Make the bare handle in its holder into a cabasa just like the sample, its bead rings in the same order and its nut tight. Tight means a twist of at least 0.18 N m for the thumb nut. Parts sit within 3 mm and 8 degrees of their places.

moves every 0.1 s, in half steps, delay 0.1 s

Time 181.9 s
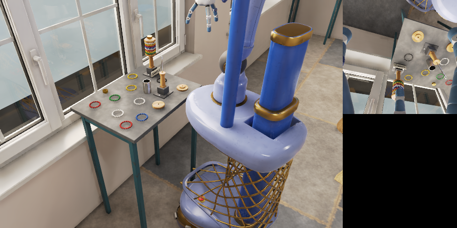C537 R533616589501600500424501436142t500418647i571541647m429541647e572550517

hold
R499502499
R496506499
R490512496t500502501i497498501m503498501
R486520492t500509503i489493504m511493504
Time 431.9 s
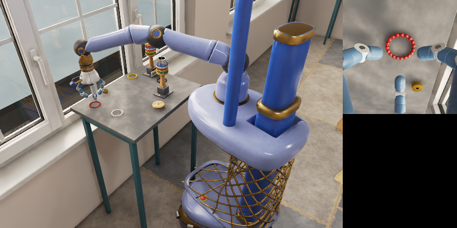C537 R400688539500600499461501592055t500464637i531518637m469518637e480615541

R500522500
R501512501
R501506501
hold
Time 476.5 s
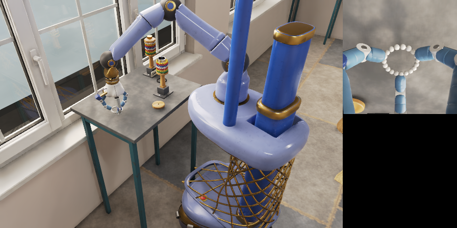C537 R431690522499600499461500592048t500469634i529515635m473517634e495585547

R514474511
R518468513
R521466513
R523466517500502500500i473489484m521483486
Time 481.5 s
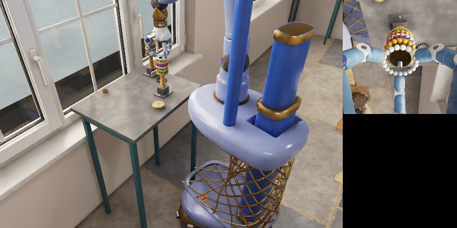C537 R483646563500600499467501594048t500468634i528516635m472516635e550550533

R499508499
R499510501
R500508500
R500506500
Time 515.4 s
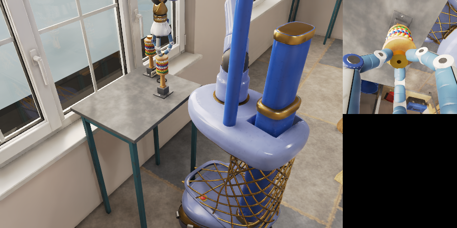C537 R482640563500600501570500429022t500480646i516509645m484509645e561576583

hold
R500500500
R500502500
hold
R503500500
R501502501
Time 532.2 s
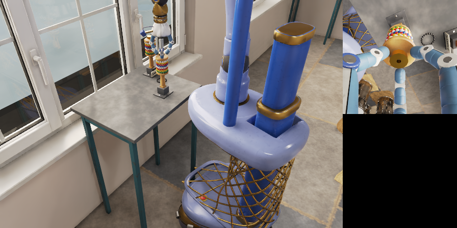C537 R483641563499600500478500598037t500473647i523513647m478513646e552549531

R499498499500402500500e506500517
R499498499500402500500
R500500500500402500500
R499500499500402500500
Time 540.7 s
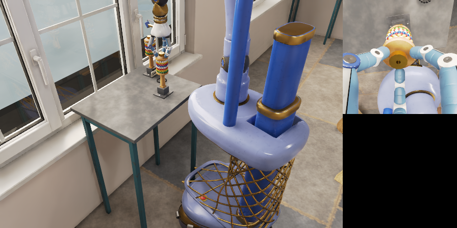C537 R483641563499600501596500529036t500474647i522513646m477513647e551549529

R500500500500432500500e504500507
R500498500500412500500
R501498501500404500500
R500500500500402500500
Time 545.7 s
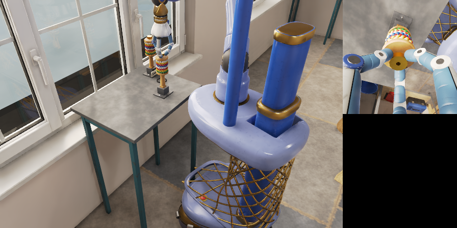C537 R483641563500600501571501429023t500480646i514508646m482511646e562574581

R499498499500546500500
R499498499500570500500
R500498500500588500500
R500498500500596500500t500508497i490495495m510493495
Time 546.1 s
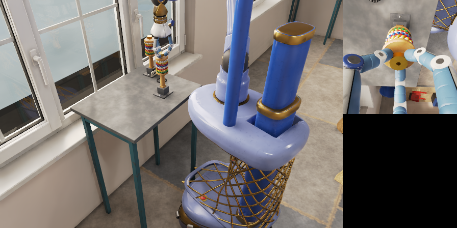C537 R482641563500600501529500404023t500480646i515508646m482511646e563567573

R499500499500598500500t500509496i488494493m511492494
R497498500500598500500t500510496i487494493m513491493
R497498500500598500500
R499498501500598500500e487470442
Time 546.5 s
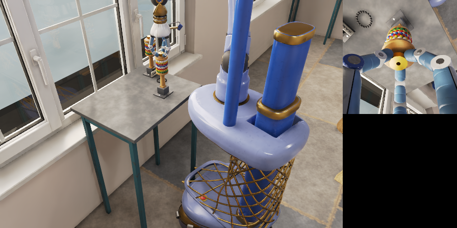C537 R482641563501600500456501410022t500480646i514508646m483511646e561558559

R501498501500598500500m512492494
R501498501500598500500
R500498500500598500500
R500500500500598500500
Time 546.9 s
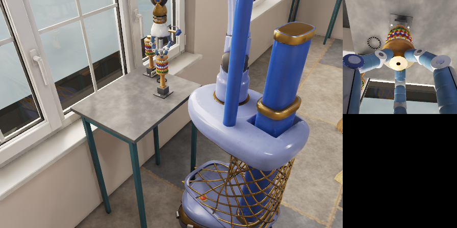C537 R482641563501600500407501464022t500480646i514508646m483511646e557552546

R500500503500598500500
R501498501500598500500
R501498501500596500500
R501498501500598500500
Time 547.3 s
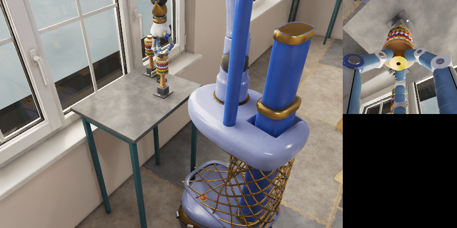C537 R483641563501600499411501546022t500480646i514508646m483511646e553550536

R501498501500598500500
R501498499501598501500
R501498499501598501500
R503498500500598500500
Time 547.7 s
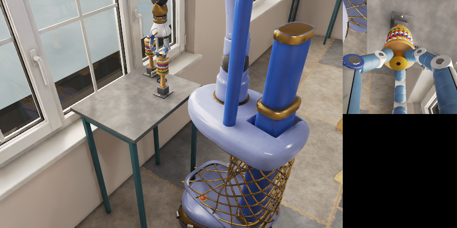C537 R483641563499600500458500591022t500480646i514508646m483511646e552549531

R501498501500598500500
R500498500500598500500
R500500500500598500500
R500500500500598500500i487495494m512491494
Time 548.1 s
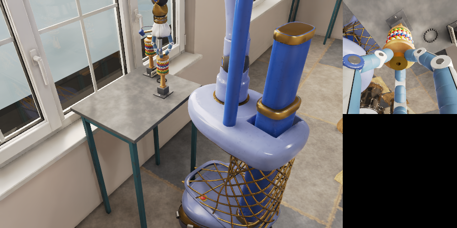C537 R483642563499600500530501595022t500480646i514508646m483511646e551549530

R501498499500598500500
R501498499500598500500
R500500500500594500500
R500498500500578500500
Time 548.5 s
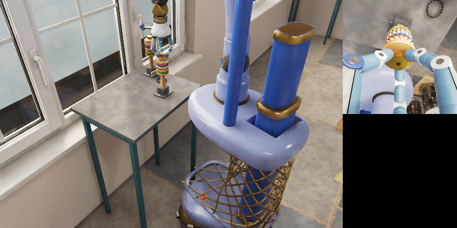C537 R483642563499600500586501550022t500480646i514508646m482510646e551549530

R500498500500556500500
R500498500500530500500
R500498500t501508496i490496495m511493494
Rt501507497i492497496m509494495
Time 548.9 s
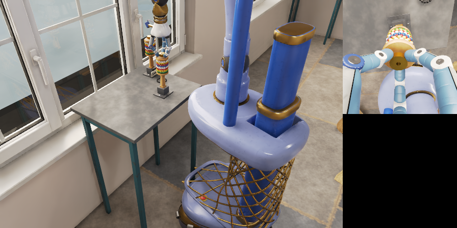C537 R483642563499600500597501526022t500480646i514509646m482510646e551549529

Rt501507497
Rt501507497
Rt501507497
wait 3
Rt500503499i496498498m505497498
Rt500499500i499500500m501500500
Ri501500500m499500500
Rt500499500i501501500m499501500
R501498499t500498500i502501500m498501500
Rt500497500i502502500m498501500
Rt500496500i503502500m497502500
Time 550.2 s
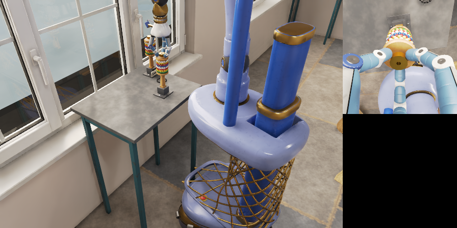C537 R483641562499600500597501526028t500477646i517510647m480512647e551549529

Rt500498500m498501500
hold
Ri504502500
R499500501500488500500t500499500
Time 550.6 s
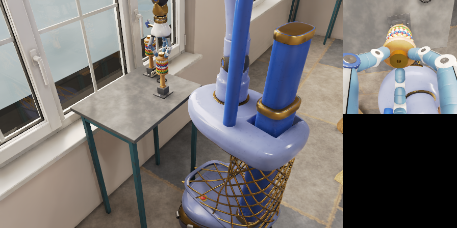C537 R483641562499600500597501526033t500475646i519512647m478513647e551549529

R499500501500468500500
R499500501500442500500m499500500
R500500500500416500500i501500500e504500507
R500500500500402500500
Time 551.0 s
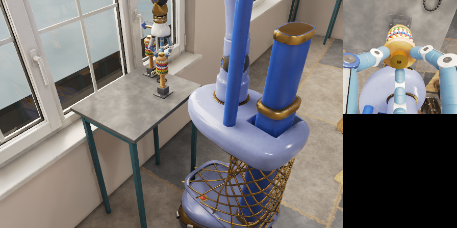C537 R483641563499600500577501564036t500474646i522513647m477513647e551549530

R500500500500398500500
R500500500500396500500
R500500500500396500500
R501498501500398500500e506500508
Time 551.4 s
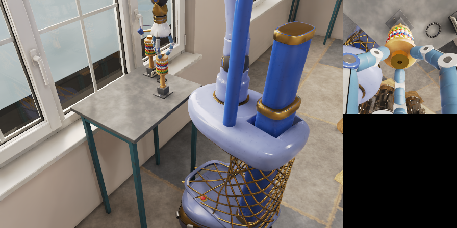C537 R483641563499600500510500600037t500474646i523513647m477513647e551549531

R501498501500398500500
R500500500500398500500
R499500499500396500500
R500500500500396500500
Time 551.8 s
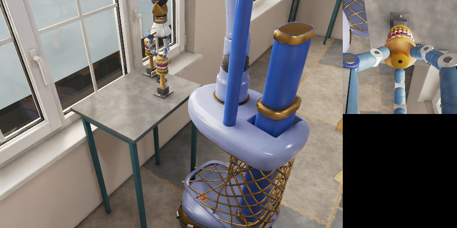C537 R483641563500600499437500578037t500474646i523513647m477513647e552549532

R500500500500396500500e509502517
R500500500500398500500
R500498500499398499500
R500498500500398500500e517508542
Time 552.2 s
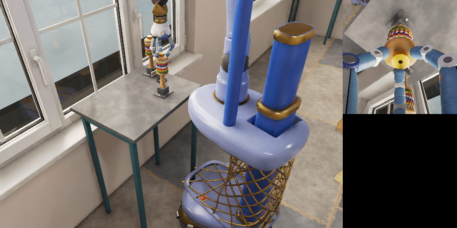C537 R483641563500600499401501510037t500474646i523513647m477513647e554550537

R500500500500396500500
R500500500500398500500
R500500500500398500500
R501500499500396500500
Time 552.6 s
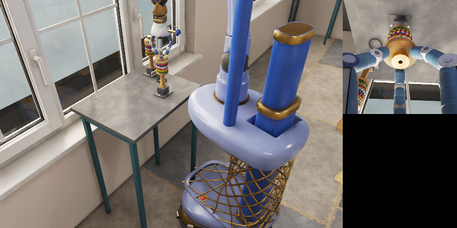C537 R482641563501600500423500437037t500474646i523513647m477513647e559553549

R501500499500398500500
R500500500500398500500
R500500500500398500500
R500500500501410499500
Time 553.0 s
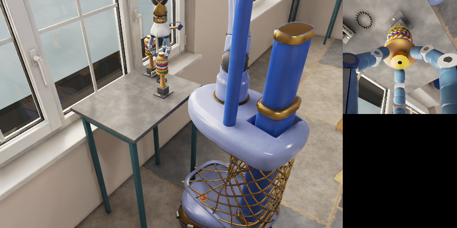C537 R482641563500600500490500401037t500474646i523513647m477513647e562561565

R500500500501430499500
R500500500500456500500
R500500500500482500500
R501500499500496500500
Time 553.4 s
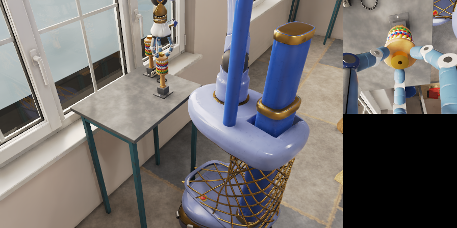C537 R482641563501600501526500403037t500474646i523513647m477513647e562565571

hold
Rt500501499i498499499m503499499
Rt500505498i493496497m507496497
Rt500504500i496498500m504498500
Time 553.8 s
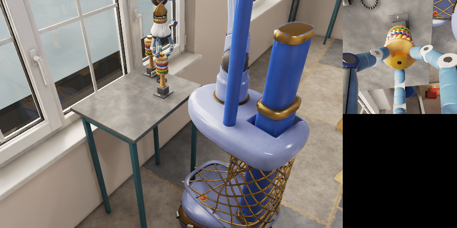C537 R482641563501600501526500403030t500476645i519511645m481511645e562565571

Rm503498501
Rt500502502i499499502m501499502
Rt500503501i497498501m503498501
Rt500504500i496498500m505497500
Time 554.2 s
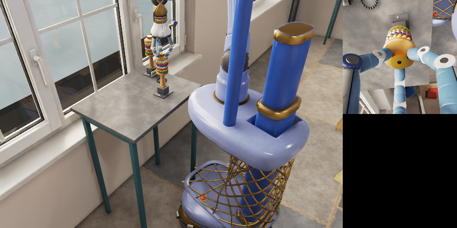C537 R482641563501600501526500403026t500479647i518510647m482510647e562565571

Ri495497500m501499500
Rt500503499i496498498m505497498
Rt500507497i491495495m510494495
Rt500510495i488493492m514492492
Rt500509496i490494495m511494494
hold
R500498500t500508497
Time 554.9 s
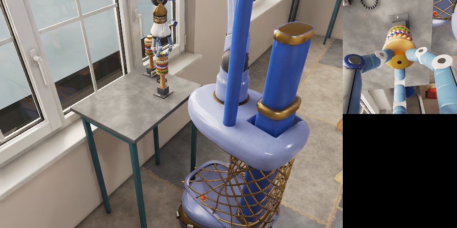C537 R482641563501600501526500403022t500480646i516509647m484510647e562565571

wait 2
R500498500500520500500
R500498500500544500500
R500498500500568500500
R501498501500586500500
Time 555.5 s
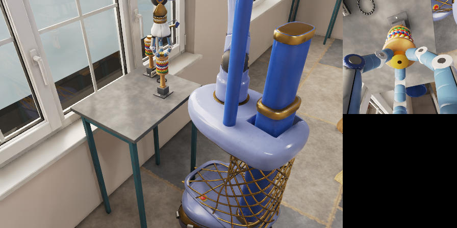C537 R482641563501600500495501400022t500480647i517509647m484510647e562561565

R501498501500592500500t500509496i488495494m510492494e493470445
R500498500500594500500t500510496i486494494m512491494
R500498500500594500500t500511495i485493492m513490492
R500498500500596500500
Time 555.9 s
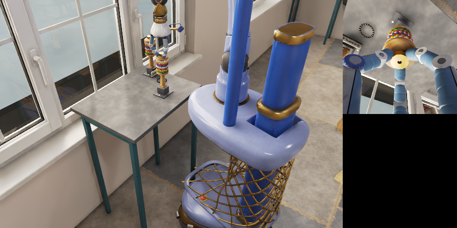C537 R483641563501600500431501428022t500481646i516509647m484510647e559555552

R501498501500596500500
R501498501500594500500i486493493m514491493
R500498500500594500500
R500498500500594500500
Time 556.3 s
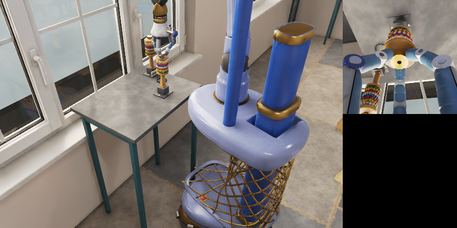C537 R483641563501600499400501492022t500481646i516509646m484509647e555551539

R500498500501594501500
R500498500501594501500
R500498500500596500500
R500500500500596500500
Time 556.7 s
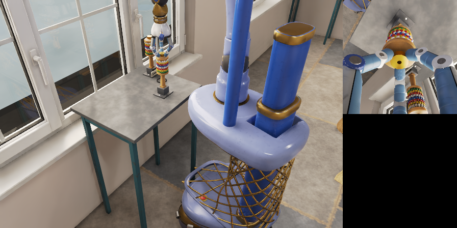C537 R483641563500600499426500567022t500481646i516509646m484509647e552549532

R500500500500594500500
R500498500500594500500
R500498500500596500500
R501498499500596500500
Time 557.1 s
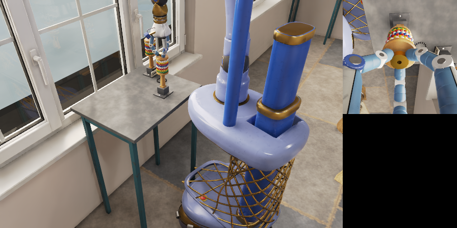C537 R483641563500600499480500598022t500481646i516509646m484509647e551549531

R501498499500594500500
R500498500500594500500
R500500500500596500500
R500500500500596500500
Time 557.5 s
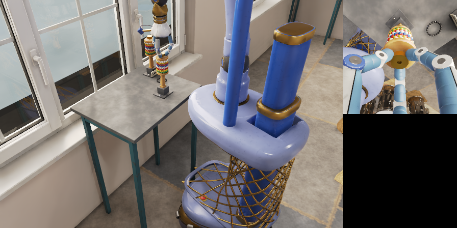C537 R483641563499600500550501587022t500481646i516509646m484509647e551549530

R501498501500594500500
R500498500500592500500
R500498500500576500500
R500498500500554500500
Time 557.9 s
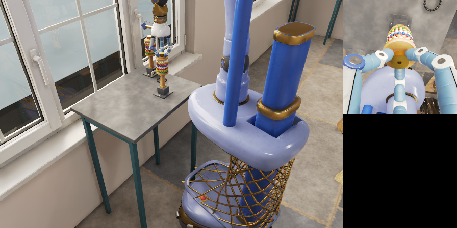C537 R483641563499600500594501534022t500481646i516509646m484509647e551549530

R500498500501528501500t500509496i488494494m511492493
Rt500507497i490496496m509493495
hold
R500498500500500500500t500508497
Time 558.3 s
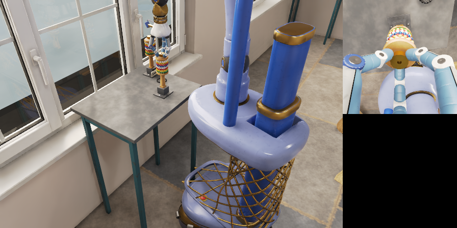C537 R482641562499600500597501526022t500480646i516509647m483509647e551549529

hold
Rt500506498i492496497m507495497
Rt500502499i497499499m502498499
Rt500499500i501500500m499500500
Rt500499500i501501500m499501500
Rt500498500i502501500m499501500
Rt500498500i502501500m498501500
Rt500495500i505503500m495503500
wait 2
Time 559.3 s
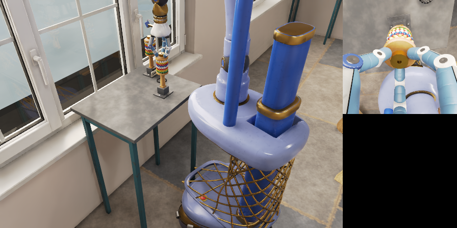C537 R482641562499600500597501526034t500474647i521512647m478512647e551549529

hold
R500500500500496500500
R500500500500478500500
R500500500501456499500m500500499
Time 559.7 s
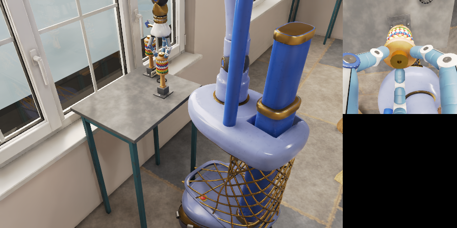C537 R482641562499600500594501533037t500473647i523513647m477513647e551549529

R501500501501428499500e504500510
R501500501500408500500
R501498501499400499500
R499498499499398499500
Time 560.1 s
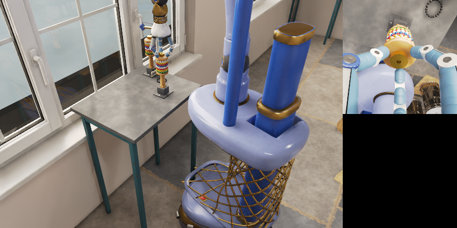C537 R483641563499600500564500577037t500473647i523513647m477513646e551549531

R500500500500396500500
R501500501499396501500
R500500500500398500500
R499500501500398500500
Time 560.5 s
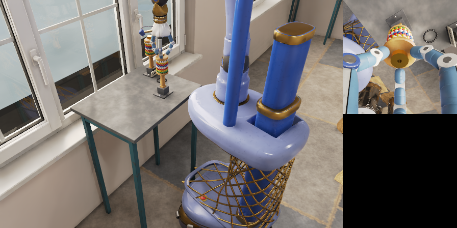C537 R483641563499600499490501600037t500473647i523513647m477513646e552549531

R500500500500398500500e506502514
R500500500500396500500
R501500501500396500500
R500498500500398500500
